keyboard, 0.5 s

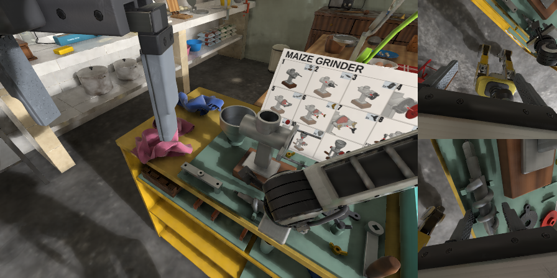R 160 431 215, 23 92 33, 52 -40 75, 56. L -95 102 143, 0 100 0, 98 0 -18, 110. Base. Camera 471, 0 67 74, 100 0 0

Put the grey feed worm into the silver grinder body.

R> f1 x27
